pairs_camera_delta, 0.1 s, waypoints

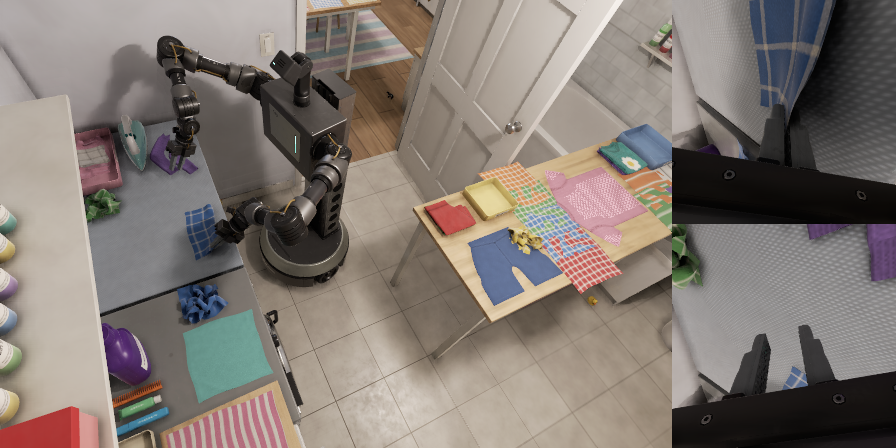R -691 -246 1641, -43 78 46, 52 -20 83, 30. L -492 85 1538, -75 57 34, 62 41 67, 2. Base. Camera 2238, 9 -56 -83

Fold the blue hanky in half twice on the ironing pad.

R: position x=+1 y=+0 z=+0 rotation rx=+0.1 ry=+0.4 rz=+0.1 | L: position x=-2 y=-22 z=-8 rotation rx=-14.9 ry=+4.2 rz=+7.7 grip=+1 | base forward=+0 left=+0 turn_left=-0.1
